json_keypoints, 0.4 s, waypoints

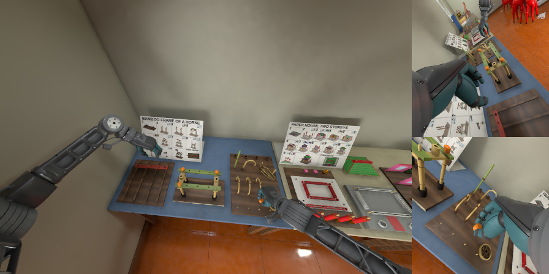R 460 -251 140, 0 0 -100, 98 19 0, 12, tips 15 33 125, 24 61 125, 7 59 126, -10 41 60. L 579 306 282, 0 1 -100, -10 100 1, 36, tips 15 -21 125, 24 -72 125, 6 -72 125, -10 -40 66. Base. Camera 237 7 855, 64 6 -76, 9 -100 0
{"right": {"points": [460.4, -251.3, 260.0, 444.7, -254.1, 140.0, 475.9, -247.9, 140.0], "thumb": [15.1, 33.3, 124.9], "index": [23.8, 60.8, 125.2], "middle": [6.5, 59.5, 125.9], "ring": [-9.9, 41.3, 60.2]}, "left": {"points": [579.3, 305.7, 401.5, 576.4, 334.3, 281.7, 581.7, 278.3, 281.4], "thumb": [14.9, -21.2, 124.7], "index": [24.0, -72.5, 125.3], "middle": [6.2, -72.4, 125.3], "ring": [-9.6, -39.9, 65.8]}, "base": [0.0, 0.0, 0.000]}

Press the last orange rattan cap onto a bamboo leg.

{"right": {"points": [477.5, -111.9, 325.1, 468.6, -116.4, 205.1, 485.7, -105.9, 205.1], "thumb": [15.0, 39.1, 123.6], "index": [23.6, 58.6, 125.4], "middle": [6.3, 55.9, 124.3], "ring": [-9.9, 41.3, 60.5]}, "left": {"points": [579.2, 305.9, 402.1, 576.4, 334.5, 282.3, 581.7, 278.6, 282.0], "thumb": [15.0, -21.2, 124.7], "middle": [6.2, -72.0, 125.2], "ring": [-9.7, -40.0, 65.3]}}
